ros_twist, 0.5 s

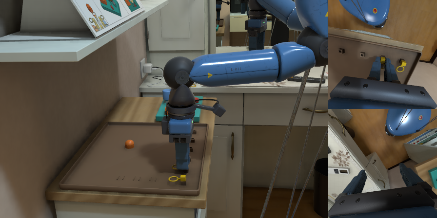R 334 -391 157, 0 0 -100, 0 100 0, 94. L 293 358 31, 0 0 -100, -34 94 0, 16. Base. Camera -92 1110 481, 47 -81 -34, -87 -48 -5

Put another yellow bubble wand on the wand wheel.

right_twist: {linear: {x: 0.000, y: 0.000, z: 0.000}, angular: {x: 0.00, y: 0.00, z: 0.00}}
right_gripper: {position: 0.094}
left_twist: {linear: {x: 0.002, y: -0.003, z: 0.020}, angular: {x: 0.00, y: 0.00, z: -0.02}}
left_gripper: {position: 0.000}
cmd_vel: {linear: {x: 0.000, y: 0.000}, angular: {z: 0.000}}
